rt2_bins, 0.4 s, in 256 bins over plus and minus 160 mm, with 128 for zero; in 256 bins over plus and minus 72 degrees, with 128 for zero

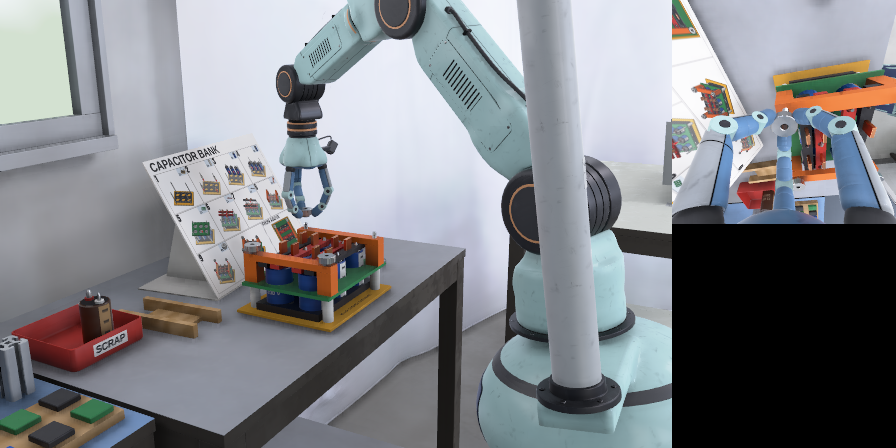R 516 -211 153, 0 0 -100, -77 64 0, 23, tips 0 -19 146, 17 10 146, -16 10 146. Base. Camera -218 948 493, 48 -84 -26, -87 -49 -2

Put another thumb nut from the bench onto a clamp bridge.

0 127 129 116 128 128 134 240 128 128 128 128 128 128 128 128 128 128 128 128
